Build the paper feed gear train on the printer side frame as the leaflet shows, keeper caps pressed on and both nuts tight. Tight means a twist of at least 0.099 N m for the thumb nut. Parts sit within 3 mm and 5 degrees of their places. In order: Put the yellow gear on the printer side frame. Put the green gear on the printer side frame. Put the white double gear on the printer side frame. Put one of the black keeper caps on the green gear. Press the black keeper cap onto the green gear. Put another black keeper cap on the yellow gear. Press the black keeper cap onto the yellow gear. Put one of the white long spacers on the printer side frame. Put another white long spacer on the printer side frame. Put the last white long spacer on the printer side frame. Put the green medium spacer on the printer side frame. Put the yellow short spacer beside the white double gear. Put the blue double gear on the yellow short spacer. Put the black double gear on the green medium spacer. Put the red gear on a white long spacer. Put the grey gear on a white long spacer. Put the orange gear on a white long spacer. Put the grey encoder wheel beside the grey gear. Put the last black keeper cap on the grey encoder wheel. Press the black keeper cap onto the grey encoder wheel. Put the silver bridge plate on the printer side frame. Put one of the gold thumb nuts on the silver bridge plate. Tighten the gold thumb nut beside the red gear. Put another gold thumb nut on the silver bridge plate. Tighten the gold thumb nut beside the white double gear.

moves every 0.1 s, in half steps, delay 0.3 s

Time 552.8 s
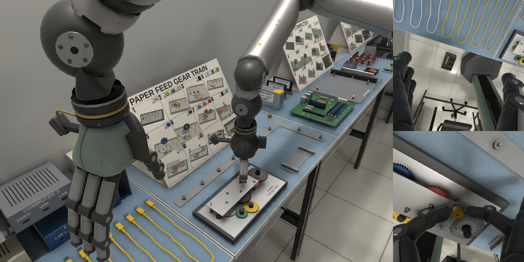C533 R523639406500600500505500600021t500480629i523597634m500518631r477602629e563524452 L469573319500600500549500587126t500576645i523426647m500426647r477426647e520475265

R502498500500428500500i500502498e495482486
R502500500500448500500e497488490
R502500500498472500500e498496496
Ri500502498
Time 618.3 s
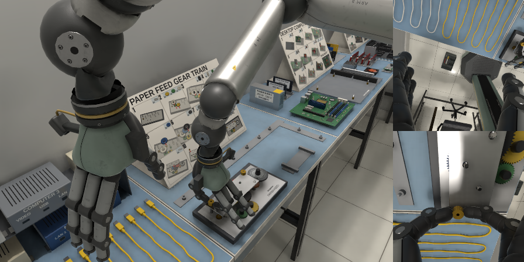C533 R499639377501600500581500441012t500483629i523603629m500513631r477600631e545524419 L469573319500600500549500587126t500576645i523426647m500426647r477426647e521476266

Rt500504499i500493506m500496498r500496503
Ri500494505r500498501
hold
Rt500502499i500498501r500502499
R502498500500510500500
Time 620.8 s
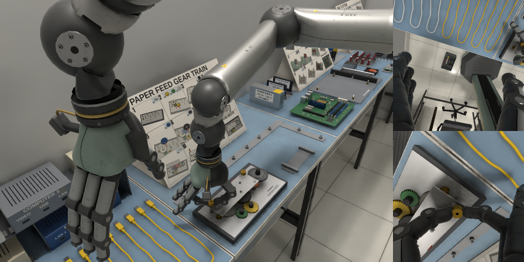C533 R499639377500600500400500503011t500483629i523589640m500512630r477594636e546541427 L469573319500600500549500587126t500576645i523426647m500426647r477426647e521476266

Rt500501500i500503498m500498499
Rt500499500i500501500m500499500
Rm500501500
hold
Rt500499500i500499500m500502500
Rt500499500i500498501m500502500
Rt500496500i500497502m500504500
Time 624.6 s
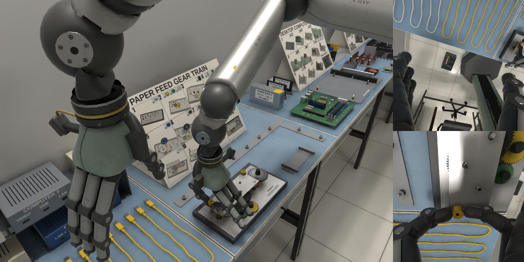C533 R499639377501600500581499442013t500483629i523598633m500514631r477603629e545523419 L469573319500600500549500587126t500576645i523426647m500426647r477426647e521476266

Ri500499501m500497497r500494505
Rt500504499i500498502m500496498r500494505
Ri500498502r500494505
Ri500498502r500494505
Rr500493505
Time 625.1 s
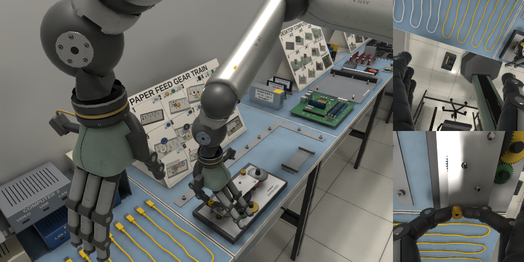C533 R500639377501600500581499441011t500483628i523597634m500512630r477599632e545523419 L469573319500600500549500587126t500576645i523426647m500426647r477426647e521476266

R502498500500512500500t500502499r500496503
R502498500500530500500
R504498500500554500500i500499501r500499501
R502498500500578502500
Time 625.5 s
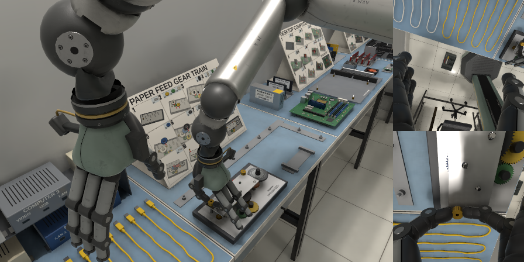C533 R499639377501600500580499441011t500483629i523594636m500512630r477592638e545523419 L469573319500600500549500587126t500576645i523426647m500426647r477426647e521476266

R502498500500592500500r500500499
R500498500500596500500t500503499r500503498e499528510
R500498500500598500500e498526508
R500498500502600500500r500498501e498530508
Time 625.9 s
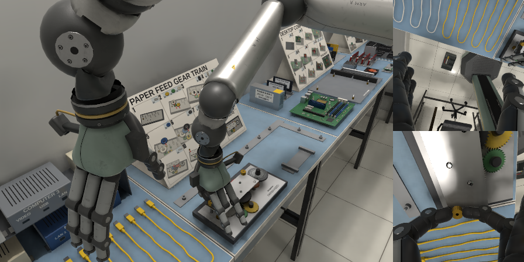C533 R499639377500600500553500415011t500483629i523594637m500512630r477591639e545527421 L469573319500600500549500587126t500576645i523426647m500426647r477426647e521476266

R502498502500598500500r500499500e501532510
R502498502500596500500e500530508
R500498502500598500500r500498501e500526506
R502498502500598500500r500496503e500510500
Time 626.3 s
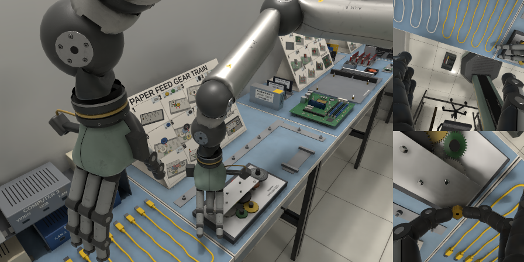C533 R499639376500600500483500401011t500483629i523593637m500512631r477593637e545533424 L469573319500600500549500587126t500576645i523426647m500426647r477426647e521475265

R502500502500598500500e500508500 Le494500504
R502498504500596500500e500500496
R502498504500586500500r500499500e498502498 Le492498504
R502498502500568500500r500501499
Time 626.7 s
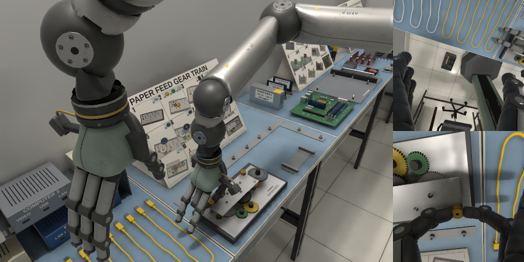C533 R499639377500600499422500437011t500484629i523593637m500512631r477590639e546537426 L469573319500600500549500587126t500576645i523426647m500426647r477426647e521476266

R502498502500544500500
R504500500500518500500r500499500
R502498500500504500500
hold
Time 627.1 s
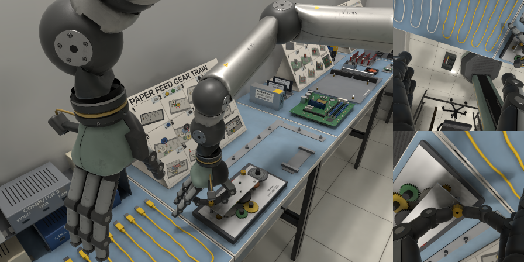C533 R499638377500600500400500495011t500483629i523593637m500512631r477587641e546538426 L468572319500600500549500587126t500576645i523426647m500426647r477426647e521475266

hold
Rt500501499m500498499
Rt500499500m500499500
Rm500501500
Rt500499500
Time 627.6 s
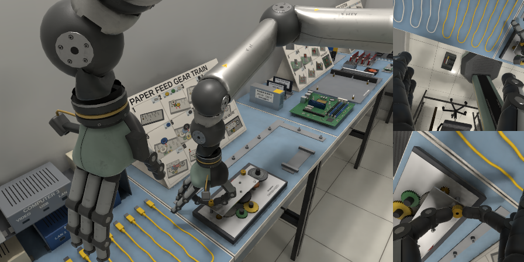C533 R499639377500600500400500503012t500483629i523593637m500512630r477586641e546539426 L469573319500600500549500587126t500576645i523426647m500426647r477426647e521476265

Rt500499500m500502500
Rt500499500
Rt500496500m500504500
Rt500495500
Rt500497500i500501499m500503500r500502499
Rt500500499i500505496m500502500r500509495
R504498502500490500500t500501500r500511493
R504498502500470500500i500505496m500501500r500511492
R504498500500444500500i500504497r500509493
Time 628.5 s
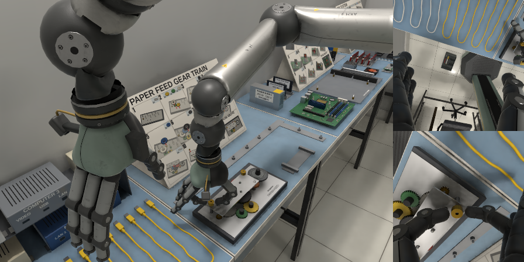C533 R499639377500600500400500503021t500478629i523593637m500517631r477586641e546539426 L469573319500600500549500587126t500576645i523426647m500426647r477426647e521476265

R504498498500422500500t500501500i500504497e497476488
R502498500500408502500r500504497e497470486
R502498500500402502500i500504496e497470484
R502498500498404500500i500504496e499472486
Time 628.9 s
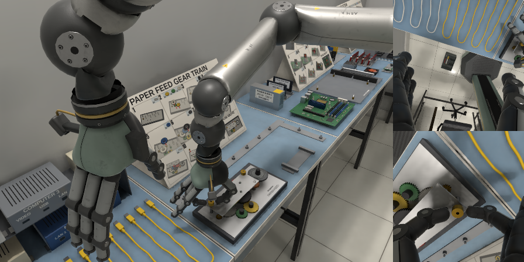C533 R499639377501600500404500474021t500479629i523596635m500518631r477600631e545536425 L469573319500600500549500587126t500576645i523426647m500426647r477426647e521476265

R504498500500404500500e499474484
R504498500500402500500i500502498e499472482
R504498500500402500500i500505496e499470480
R504498502500402500500e499472482
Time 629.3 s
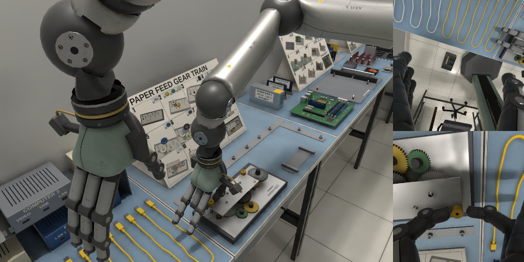C533 R499639377500600500437500422021t500480629i523598633m500518631r477602629e545531423 L469573319500600500549500587126t500576645i523426647m500426647r477426647e521476265

R504498502500402500500e501480486
R504498502498402500500e502492494
R504498502498404500500i500502498e500504502
R504496502500414500500e498500500
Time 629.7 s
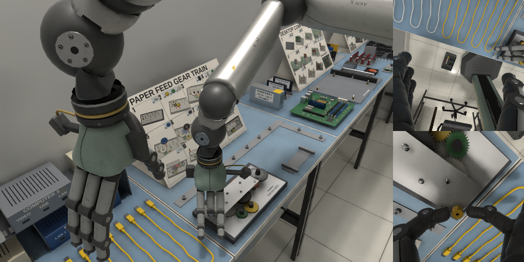C533 R499639377500600500505500400021t500480629i523599632m500518631r477602629e545525419 L469573319500600500549500587126t500576645i523426647m500426647r477426647e521475265

R504500502500432502500e498506500
R502500500500458502500i500502498e498512502
R502500500500482500500i500503497
R502498502500496500500
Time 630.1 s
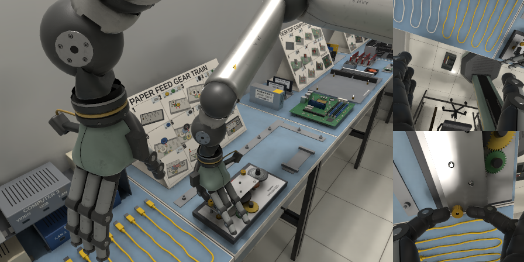C533 R500639377501600500573499432021t500480629i523601631m500518631r477602629e545524419 L469573319500600500549500587126t500576645i523426647m500426647r477426647e521475266

hold
hold
R502498500t500503500i500502498m500496500
Rt500505500m500495500
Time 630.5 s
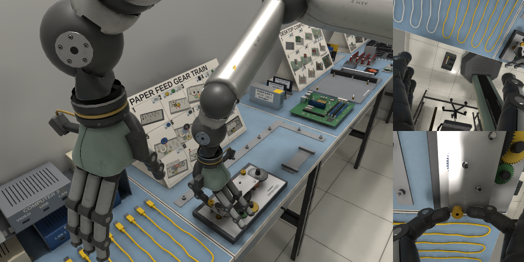C533 R499639377500600500581500442021t500480629i523601631m500518631r477602629e545524420 L469573319500600500549500587126t500576645i523426647m500426647r477426647e521476265

Rm500495500
Rt500504500m500495500
Rt500498500m500495500
Rt500499499m500499499
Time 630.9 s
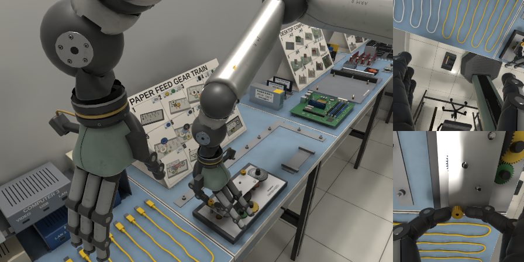C533 R499639377500600500581500441015t500482629i523600631m500515631r477602629e545524420 L469573319500600500549500587126t500576645i523426647m500426647r477426647e521476265

Rt500501498i500501499m500496497r500498501
Ri500498502m500497497r500495504
Rt500504499i500496503m500496498r500494505
Ri500496503r500494505
Rr500494505
Ri500496503r500494504
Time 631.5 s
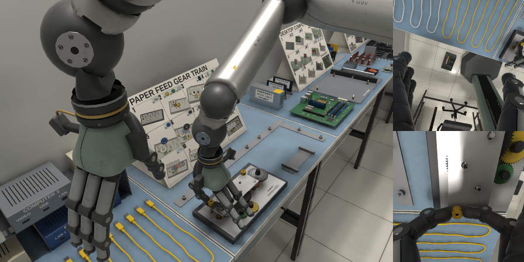C533 R499639377500600500581500441012t500482628i523599633m500512630r477600631e545525420 L469573319500600500549500587126t500576645i523426647m500426647r477426647e521476265

R502498500500510500500t500502499i500495503
R502498500500530500500
R502498500500554500500i500497502r500496502
R502498500500578500500i500496502r500496502
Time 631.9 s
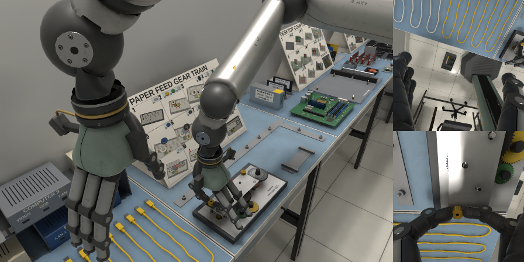C533 R499639377500600500581500441011t500483629i523595636m500512630r477593637e545524420 L469573319500600500549500587126t500576645i523426647m500426647r477426647e521476265

R502498500500594500500
R502498500500598500500e499530510
R502498500500598500500e498526506
R502498500500598500500
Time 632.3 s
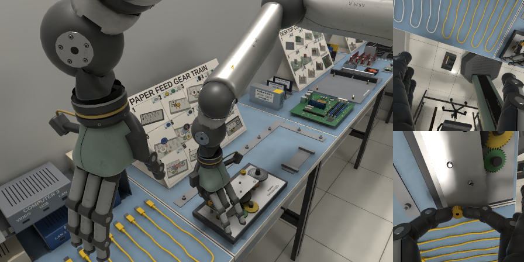C533 R499639377500600500554500416011t500483629i523590639m500512630r477588639e545528422 L469573319500600500549500587126t500576645i523426647m500426647r477426647e521476265

R502498502500596500500
R502498502500596500500
R502498502500596500500e500506498
R502498502500598500500e500500494
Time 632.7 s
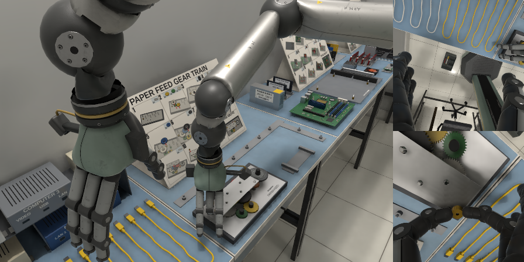C533 R499639376500600499483499402011t500483629i523587640m500512630r477587640e545535425 L469573319500600500549500587126t500576645i523426647m500426647r477426647e520475265

R502498502502598500500e498498494 Le498502504
R502498504500598500500e500508500
R500498504500586500500e500514502 Le492496504
R502500502500568500500
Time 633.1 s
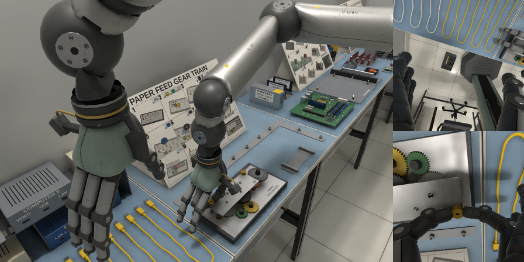C533 R499639377500600500422500437011t500483629i523587640m500512630r477587640e546538426 L469573319500600500549500587126t500576645i523426647m500426647r477426647e521476265

R502498502500542500500
hold
hold
hold
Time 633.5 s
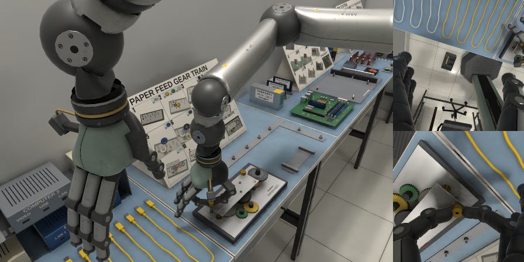C533 R499639377500600500400500499011t500483629i523587640m500512630r477587640e546541427 L469573319500600500549500587126t500576645i523426647m500426647r477426647e521476266

Rt500501499m500498499
Rt500499500m500499500
Rm500501500
Rt500499500
Rt500499500m500502500
Rt500498500
Rt500496500m500504500
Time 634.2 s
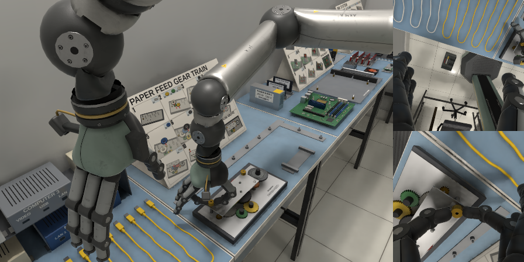C533 R499639377500600500400500503014t500482629i523587640m500513630r477587640e546541427 L469573319500600500549500587126t500576645i523426647m500426647r477426647e521476266

Rm500503500
Rt500499500i500507496m500504500r500507496
Ri500510493r500510494
R504498500500490500500i500511493r500511493
R502498500500470500500i500510493r500509493
R502498498500446500500i500507495r500506495
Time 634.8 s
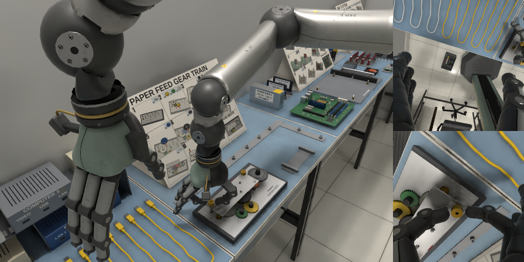C533 R499639377500600500400500503021t500479628i523590639m500517630r477590639e546541427 L469573319500600500549500587126t500576645i523426647m500426647r477426647e521476266

R502498498500422500500e498476492
R504498500498408500500i500502498r500504496e497470488
R504498500500404500500r500503497e497470488
R504498500500402502500e499472488
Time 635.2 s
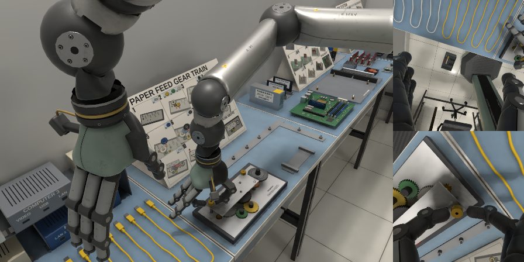C533 R499639377500600500406500465021t500479628i523601630m500518630r477600632e545538425 L469573319500600500549500587126t500576645i523426647m500426647r477426647e521476266

R504500500500402502500r500502498e499474486
R504496500498402500500e499472486
R504496500498402500500r500504497e499470482
R506500500500404500500
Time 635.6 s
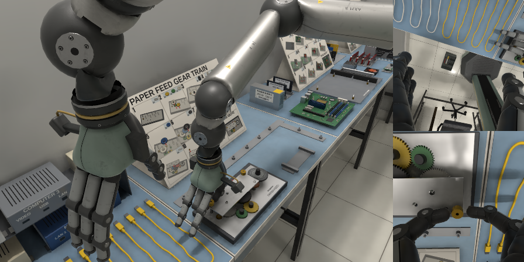C533 R499639377500600500453500412021t500479628i523602629m500518630r477600631e545531423 L469573319500600500549500587126t500576645i523426647m500426647r477426647e521476266

R506498502500404500500r500503497
R504498502500402500500r500501499e499486490
R504500502500402502500e500494494
R502500502500414502500e500502500
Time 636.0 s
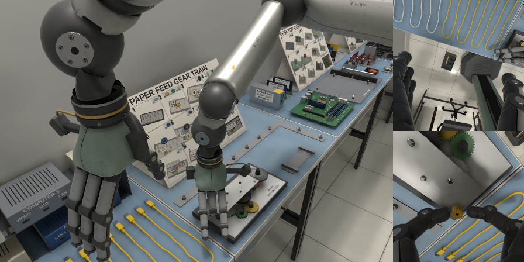C533 R499639376500600500514500401021t500479628i523603629m500518630r477602629e545526420 L469573319500600500549500587126t500576645i523426647m500426647r477426647e521476266

R502498502500432500500e500502500
R502496502500458500500
R502498500500482500500
hold
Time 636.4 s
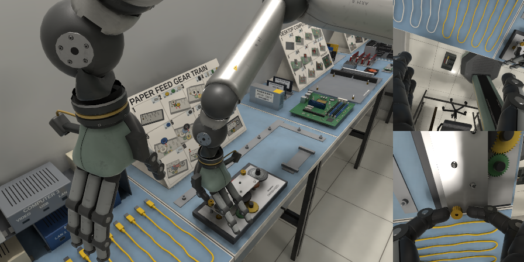C533 R500639377500600500576500435021t500479628i523603629m500518630r477603629e545524419 L469573319500600500549500587126t500576645i523426647m500426647r477426647e521476266

hold
R504498502
Rt500503500m500497500
Rt500505500m500495500
hold
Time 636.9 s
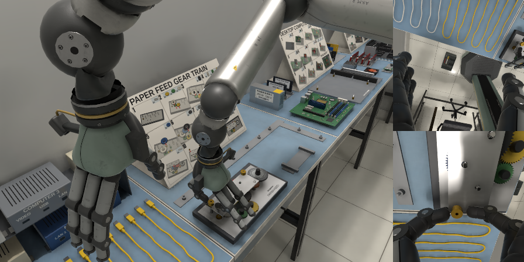C533 R499639377500600500581500442021t500479628i523603629m500518630r477603629e545524419 L469573319500600500549500587126t500576645i523426647m500426647r477426647e521476266

Rt500504500m500495500
Rt500498500m500495500
Rm500495500
Rt500500499m500499499r500499501
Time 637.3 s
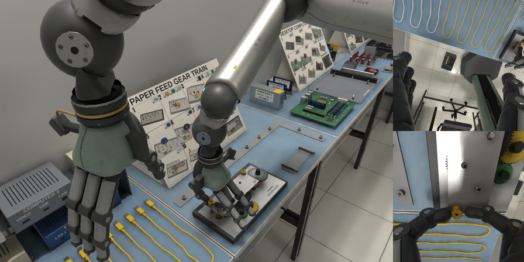C533 R500639377500600500581500441015t500482629i523603629m500515630r477603629e545523419 L469573319500600500549500587126t500576645i523426647m500426647r477426647e521476266

Rt500503499i500495504m500498498r500495504
Ri500494505r500494505
Rt500505499i500494505m500497499r500494505
Rt500504499i500494505m500497499r500494505
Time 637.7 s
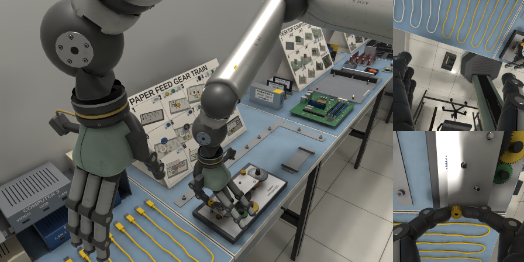C533 R500639377500600500581500441013t500481629i523603629m500511631r477603629e545523419 L469573319500600500549500587126t500576645i523426647m500426647r477426647e521476266

Ri500494505r500494505
R502498500500510500500i500493505m500496498r500494504
R502498500500530500500t500502499i500496503r500497502
R502498500500554500500i500499501
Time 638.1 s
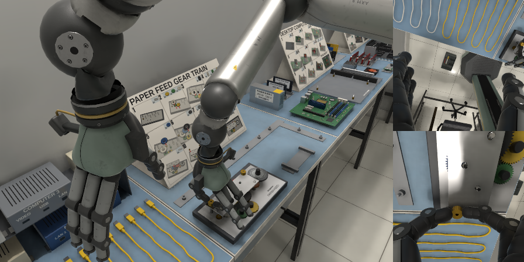C533 R499639377500600500581500441011t500483629i523596634m500512630r477596634e545523419 L468573319500600500549500587126t500576645i523426647m500426647r477426647e521476266

R502498500500578500500i500499500r500497501
R502500500500592500500i500500499r500497502
R500498500500596500500e499528510
R500498500500596500500i500497501r500498502e498526508
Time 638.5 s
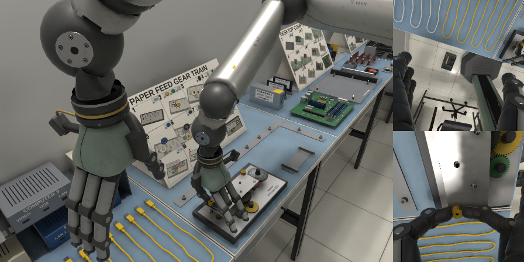C533 R499639377501600500566500425011t500483629i523591638m500512630r477591638e545526420 L469573319500600500549500587126t500576645i523426647m500426647r477426647e521476266

R500498502500600500500e498530508
R502500502500600500500i500496502r500499500
R502500502502596500500r500502499
R500500502502596500500e500520504
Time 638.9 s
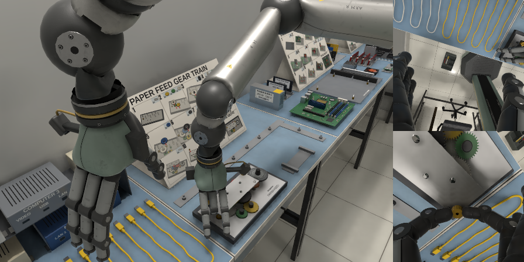C533 R499639376501600499502499400011t500483629i523590638m500512630r477589640e545532424 L469573319500600500549500587126t500576645i523426647m500426647r477426647e521476265

R502498502500596500500i500500501r500500499e500506500
R502496502500598500500r500503498e500502500
R502498502500598500500e500500500
R502500502500586500500r500499500e500508500
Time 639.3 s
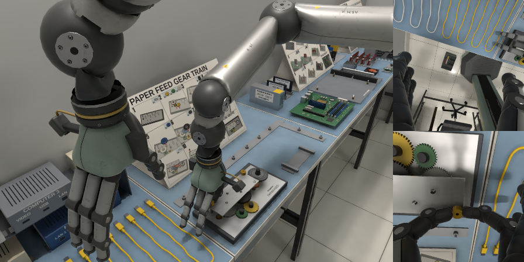C533 R499639376500600500435500424011t500483629i523586640m500512630r477590639e545538425 L469573319500600500549500587126t500576645i523426647m500426647r477426647e521476265

R502498502500566500500r500501499
R502498502500542500500
R502498502500518500500r500498501
hold
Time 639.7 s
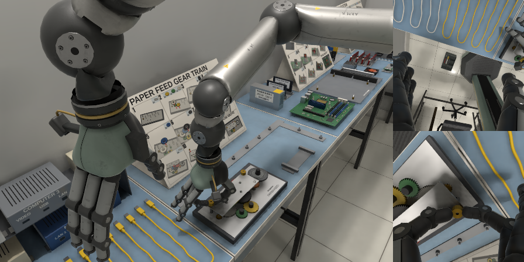C533 R499639377500600500401500484011t500483629i523587641m500512630r477592638e546538426 L469573319500600500549500587126t500576645i523426647m500426647r477426647e521476266

hold
Rm500497499
Rt500501500m500499500r500501499
Rt500499500m500501500r500502499
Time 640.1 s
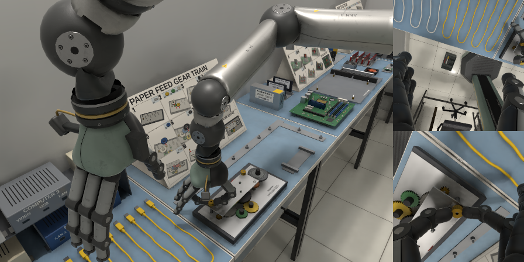C533 R499639377500600500400500503012t500483629i523587641m500512631r477588640e546540426 L469573319500600500549500587126t500576645i523426647m500426647r477426647e521476266

hold
Rt500499500m500501500
Rt500499500m500501500
Rt500496500m500503500
Rt500495500m500504500
R504498500
Rt500499500i500508495m500503500r500506496
R504498500500498500500t500502500i500512492r500509493
R502498500500480500500t500502500i500512492r500510492
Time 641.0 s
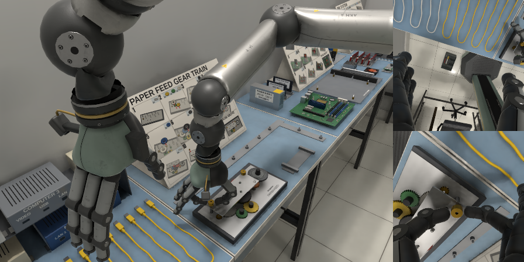C533 R499639377500600500400500503021t500478629i523587641m500516631r477590639e546540426 L469573319500600500549500587126t500576645i523426647m500426647r477426647e521476266

R502498500500458502500i500508494r500507494
R504498500500432502500i500505496r500505496
R504498500500412500500e497472488
R504498500500404500500i500503497e497468484
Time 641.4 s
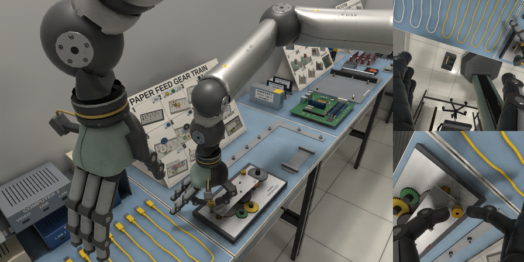C533 R499639377500600500400500493021t500479629i523598633m500518631r477599633e546539426 L469573319500600500549500587126t500576645i523426647m500426647r477426647e521476266

R504498500500404500500e497470486
R504500500500402500500e499474488
R504498500498402500500i500503497e499470484
R506500500500404500500
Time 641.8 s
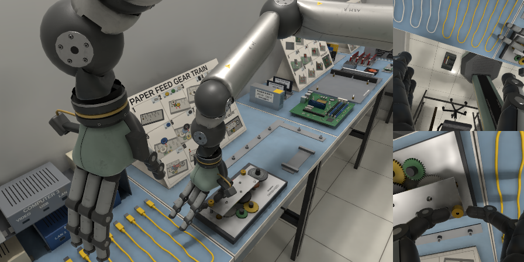C533 R499639377500600500430500428021t500479629i523600631m500518631r477602629e545533424 L469573319500600500549500587126t500576645i523426647m500426647r477426647e521476265

R502496502500402502500
R504498500500404500500
R504498502500402500500e499486488
R504498502498404500500e500494494
